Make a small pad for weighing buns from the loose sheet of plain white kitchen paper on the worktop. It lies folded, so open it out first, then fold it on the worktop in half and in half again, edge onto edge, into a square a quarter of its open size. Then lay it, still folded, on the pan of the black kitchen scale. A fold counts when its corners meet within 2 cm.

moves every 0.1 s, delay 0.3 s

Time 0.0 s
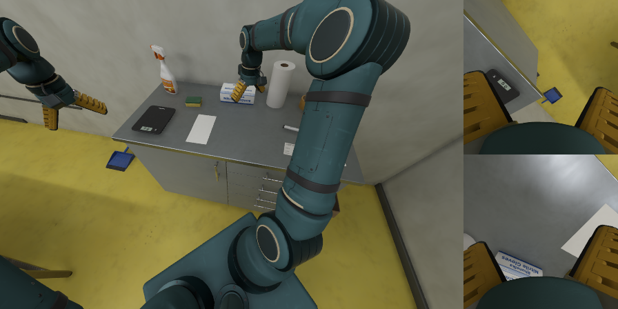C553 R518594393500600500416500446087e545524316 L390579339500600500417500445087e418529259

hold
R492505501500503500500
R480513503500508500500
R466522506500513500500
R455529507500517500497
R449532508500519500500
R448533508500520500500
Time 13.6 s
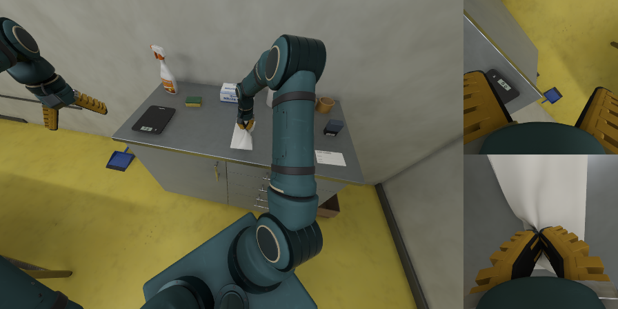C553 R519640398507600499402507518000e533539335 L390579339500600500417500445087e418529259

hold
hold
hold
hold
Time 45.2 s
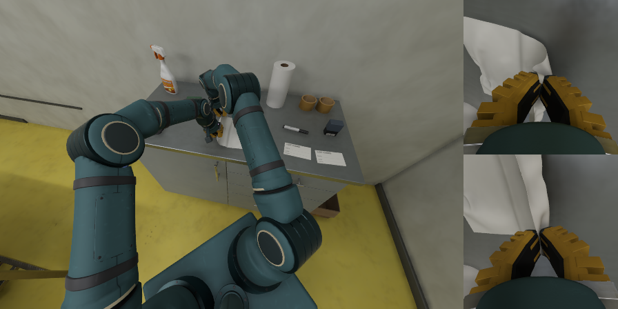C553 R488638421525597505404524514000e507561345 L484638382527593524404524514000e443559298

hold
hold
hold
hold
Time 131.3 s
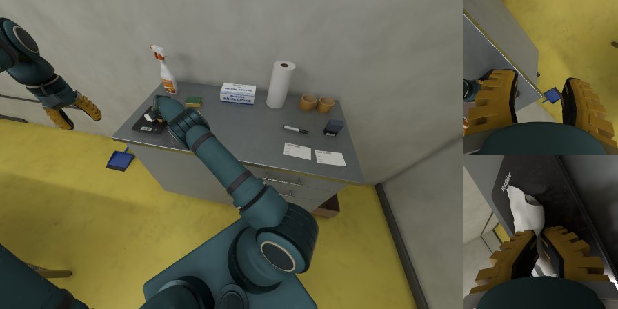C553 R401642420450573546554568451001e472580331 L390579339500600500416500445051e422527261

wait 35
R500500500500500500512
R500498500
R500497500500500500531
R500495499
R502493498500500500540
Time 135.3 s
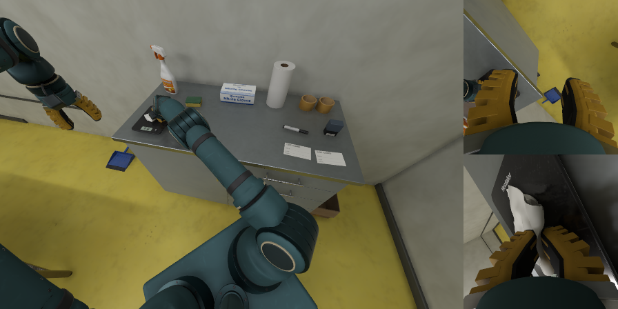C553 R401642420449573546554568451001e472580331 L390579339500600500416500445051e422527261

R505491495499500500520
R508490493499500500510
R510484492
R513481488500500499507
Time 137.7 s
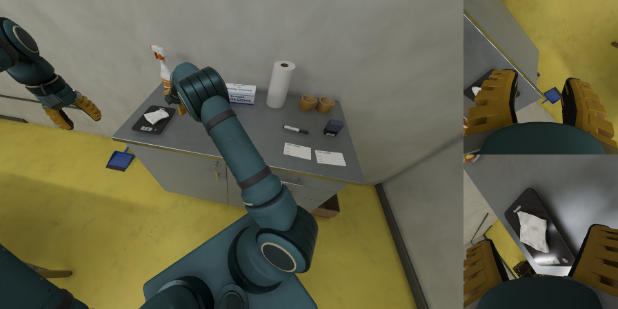C553 R431622421456580541559560446081e486553329 L390579339500600500416500445051e422527260

R508502507
R503500502
hold
hold
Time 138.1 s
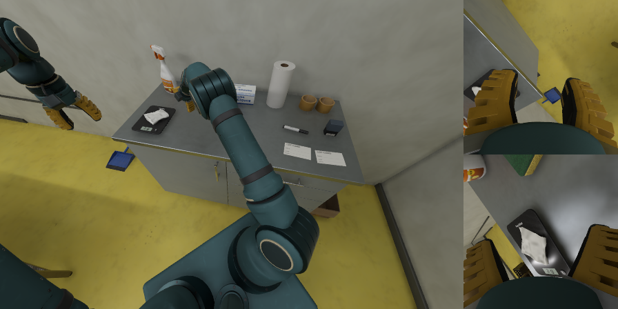C553 R439623428456580541559560446081e491555334 L391579339500600500416500445051e422527260

hold
hold
hold
hold
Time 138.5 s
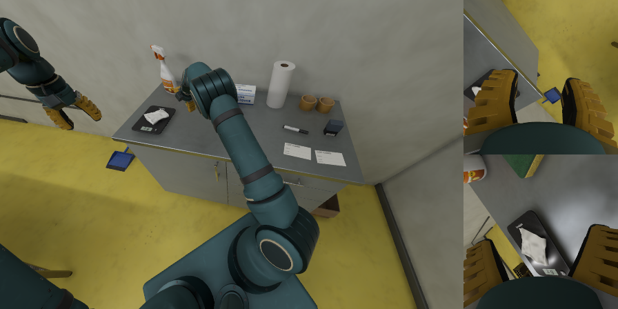C553 R439623428456580541559560446081e491556334 L390579339500600500416500445051e422527261

hold
hold
hold
hold
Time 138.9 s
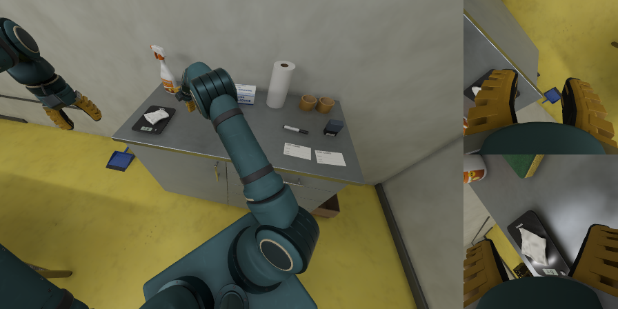C553 R439623428456580541559560446081e491556335 L391579339500600500416500445051e422527261

done
